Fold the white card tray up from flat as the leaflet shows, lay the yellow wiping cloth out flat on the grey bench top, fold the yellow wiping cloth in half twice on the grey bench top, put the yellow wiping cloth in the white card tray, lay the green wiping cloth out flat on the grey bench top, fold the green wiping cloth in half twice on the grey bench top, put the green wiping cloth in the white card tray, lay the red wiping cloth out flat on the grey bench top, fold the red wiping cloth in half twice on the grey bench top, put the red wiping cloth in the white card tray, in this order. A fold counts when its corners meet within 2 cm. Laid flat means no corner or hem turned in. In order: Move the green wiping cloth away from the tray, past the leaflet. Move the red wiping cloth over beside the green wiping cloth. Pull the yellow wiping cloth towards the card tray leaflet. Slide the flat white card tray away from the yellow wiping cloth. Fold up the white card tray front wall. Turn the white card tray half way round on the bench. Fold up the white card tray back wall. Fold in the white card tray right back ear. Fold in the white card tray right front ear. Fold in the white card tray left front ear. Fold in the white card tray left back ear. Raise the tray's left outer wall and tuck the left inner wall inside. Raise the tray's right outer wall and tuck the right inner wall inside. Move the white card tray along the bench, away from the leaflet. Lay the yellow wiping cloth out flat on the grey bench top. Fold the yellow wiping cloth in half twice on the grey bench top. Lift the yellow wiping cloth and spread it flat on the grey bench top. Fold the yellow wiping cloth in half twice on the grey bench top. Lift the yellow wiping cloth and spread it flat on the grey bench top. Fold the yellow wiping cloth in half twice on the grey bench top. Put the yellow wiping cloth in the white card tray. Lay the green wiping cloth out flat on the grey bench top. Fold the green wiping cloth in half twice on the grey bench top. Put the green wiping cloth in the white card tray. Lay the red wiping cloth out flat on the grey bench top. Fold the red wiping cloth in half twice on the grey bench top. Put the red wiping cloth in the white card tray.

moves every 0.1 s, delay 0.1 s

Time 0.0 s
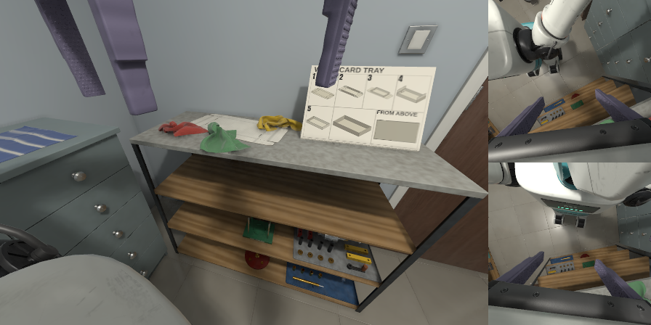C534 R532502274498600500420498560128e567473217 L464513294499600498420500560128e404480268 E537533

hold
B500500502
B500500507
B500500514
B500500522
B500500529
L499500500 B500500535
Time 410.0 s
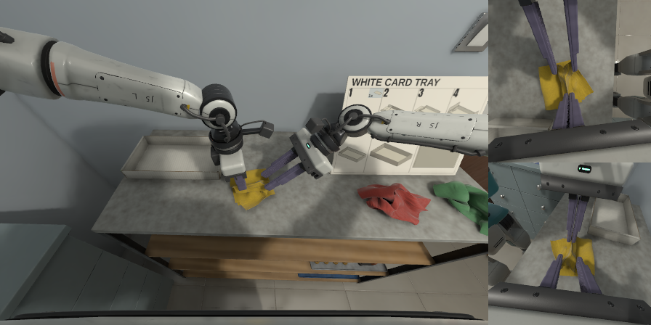C549 R519599319430571491487499599035e617532277 L503605319518598503515501401002e423511293 E500549

R519480502 L499494500
R524476502 L499492500
R523477502 L499490500
R519481501499500501500e508492489 L498489500
R514485501 L498488500500501501500
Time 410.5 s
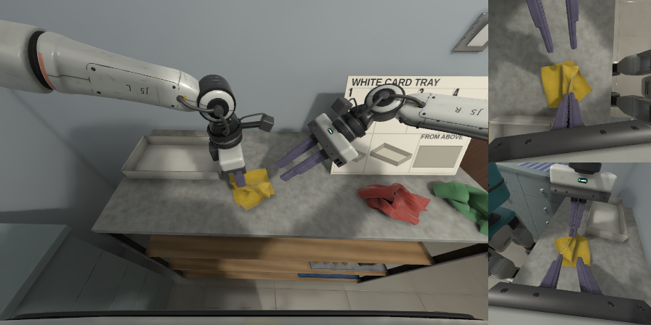C549 R530588321430571492487499599035e622529271 L502601319518598504515501401002e422509292 E500549

R510489501500501502500 L497487501500501502500
R507491500500502503500 L498484502500502502500
R506492500499503503504 L497482502499502502500
R506492501499502502500 L497479502499502503500
R506492501500502502500 L497477502500503503500
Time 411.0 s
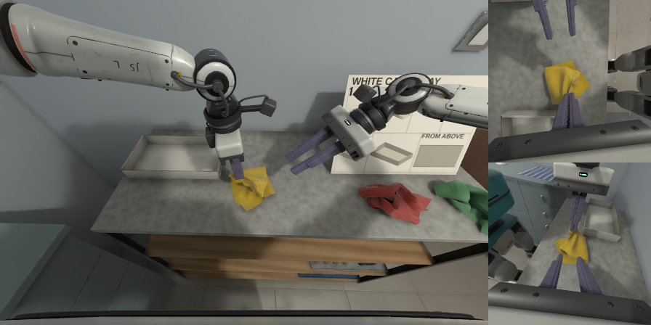C549 R535582321427568493490499600035e626527266 L501592320515599502512501401002e421505291 E500549

R507492500500502503500 L497475502500503502500
R506492499500502503500 L497472503500502502500
R506493500500502502500 L497469503500502502500e503485495
R505493500500503502505 L497468504500502502500
R505494499500503503500 L497466505500502502500
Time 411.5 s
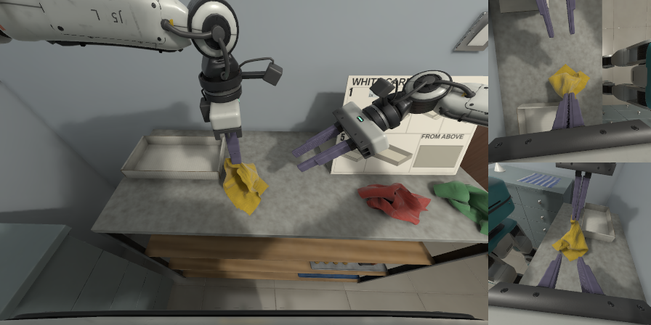C549 R538578321424565496494499600044e629528262 L499577321511599502507501400002e422500288 E500549

R504495499499502503500 L497464505499502502500
R504495500499502503500 L497460507499503503500
R503495499500502502500 L496457508500503503500
R503496498500502502500 L495455507500502502500
R502496499500502503506 L495455507500502502500e511483491
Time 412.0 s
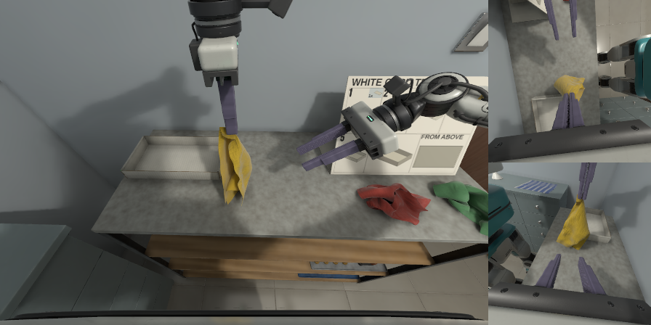C549 R540576320421561499498499600044e631528258 L498558324507600501503501400002e425493285 E500549

R501497499500502503500 L495453508500502502500
R501497499500503502500 L496451507500502503500
R501498498500503502500 L495448508500502503500
R501498498500502503500 L496450508500502502500
L497469505
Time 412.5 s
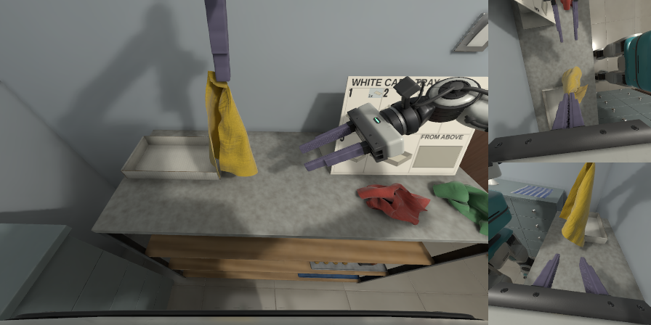C549 R541575319418558503503499600050e633529254 L495532328504600500499500400002e434485281 E500549

hold
hold
hold
hold
hold
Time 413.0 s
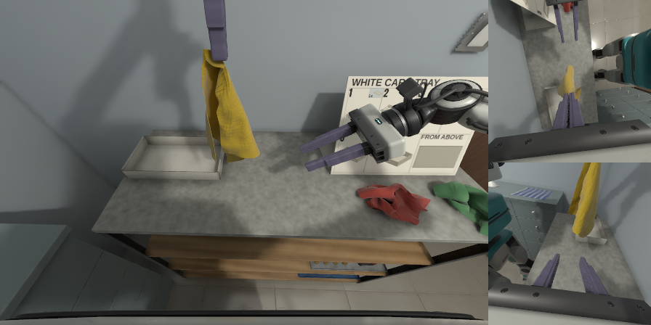C549 R542574319417556504504499600050e633530253 L494524329503600500498500400002e439483280 E500549

hold
hold
hold
hold
hold
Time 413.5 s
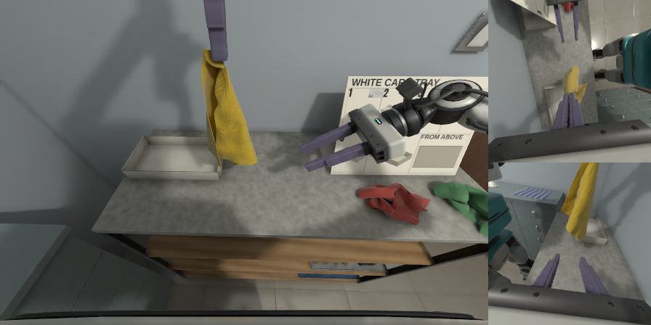C549 R542574319417556504504500600050e633530253 L494524329503600500498501400002e439483280 E500549

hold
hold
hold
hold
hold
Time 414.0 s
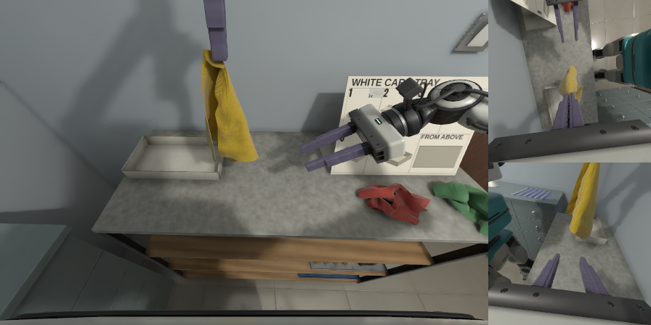C549 R542574319417556504504500600050e633530253 L494524329503600500498501400002e439483280 E500549

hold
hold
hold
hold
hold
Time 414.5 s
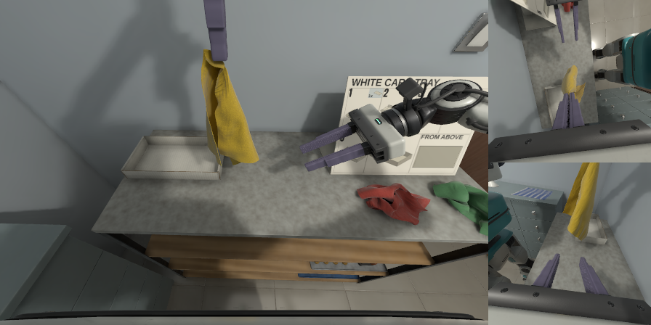C549 R542574319417556504504500600050e633530253 L494524329503600500498501400002e439483280 E500549

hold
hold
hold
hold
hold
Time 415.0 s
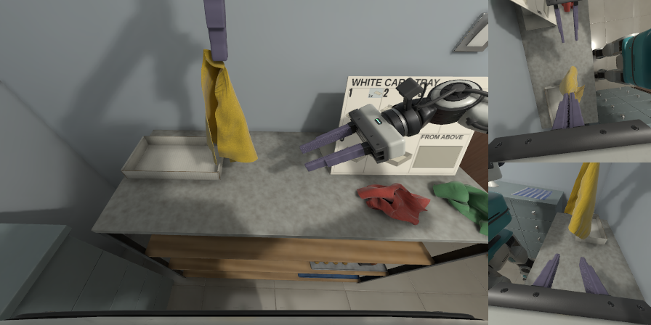C549 R542574319417556504504500600050e633530253 L494524329503600500498501400002e439483280 E500549

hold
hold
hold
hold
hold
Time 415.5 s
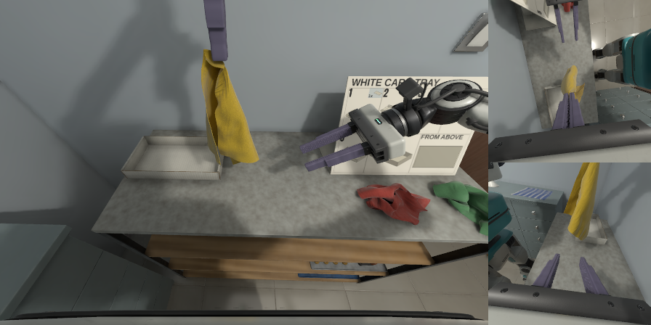C549 R542574319417556504504500600050e633530253 L494524329503600500498501400002e439483280 E500549

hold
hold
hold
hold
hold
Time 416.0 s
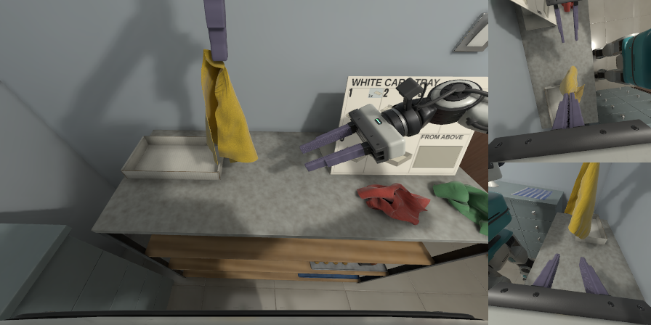C549 R542574319417556504504500600050e633530253 L494524329503600500498501400002e439483280 E500549

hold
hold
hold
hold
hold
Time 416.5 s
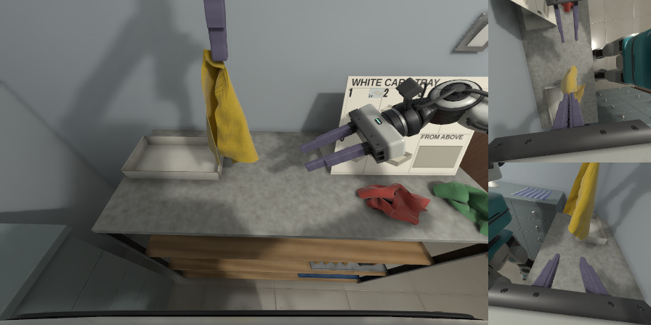C549 R542574319417556504504500600050e633530253 L494524329503600500498501400002e439483280 E500549

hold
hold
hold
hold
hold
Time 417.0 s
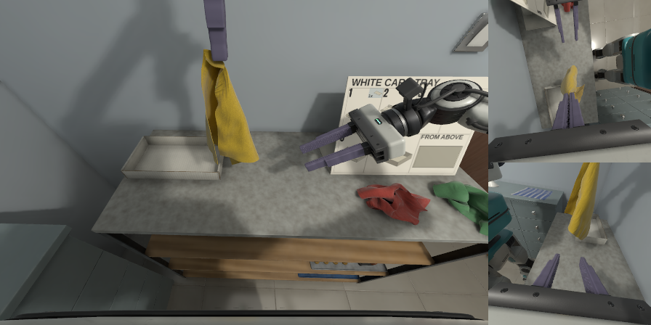C549 R542574319417556504504500600050e633530253 L494524329503600500498501400002e439483280 E500549

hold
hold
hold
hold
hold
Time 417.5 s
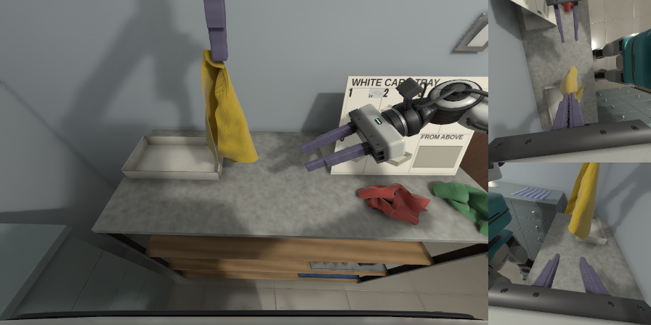C549 R542574319417556504504500600050e633530253 L494524329503600500498501400002e439483280 E500549

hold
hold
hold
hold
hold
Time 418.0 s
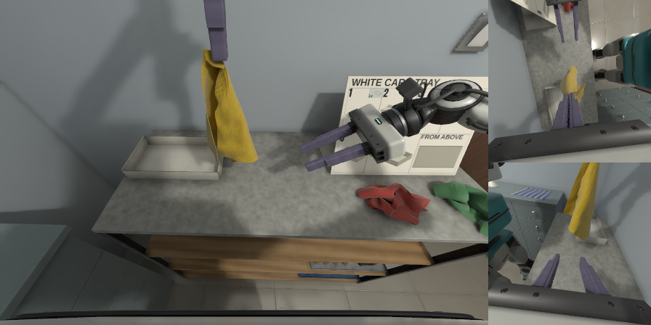C549 R542574319417556504504500600050e633530253 L494524329503600500498501400002e439483280 E500549

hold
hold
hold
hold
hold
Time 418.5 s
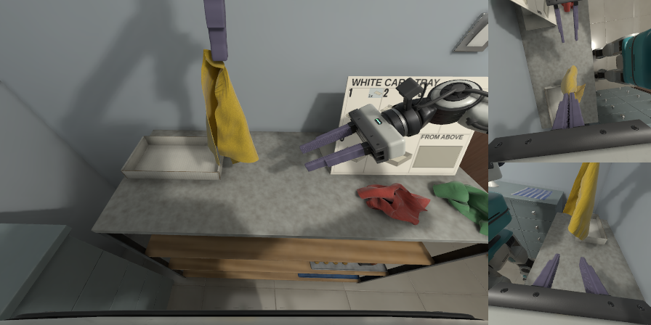C549 R542574319417556504504500600050e633530253 L494524329503600500498501400002e439483280 E500549

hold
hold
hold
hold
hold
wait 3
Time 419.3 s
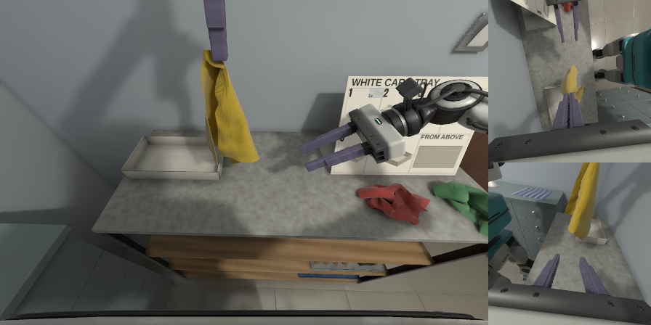C549 R542574319417556504504500600050e633530253 L494524329503600500498501400002e439483280 E500549

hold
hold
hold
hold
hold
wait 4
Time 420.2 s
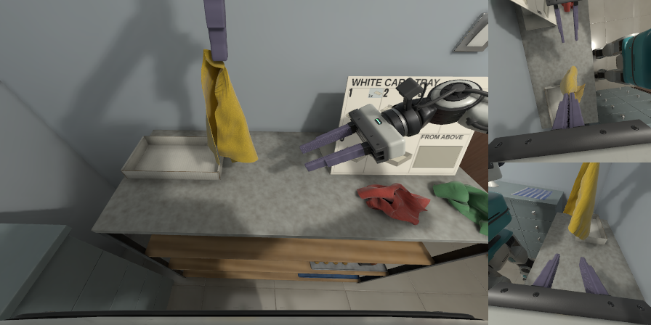C549 R542574319417556504504500600050e633530253 L494524329503600500498501400002e439483280 E500549

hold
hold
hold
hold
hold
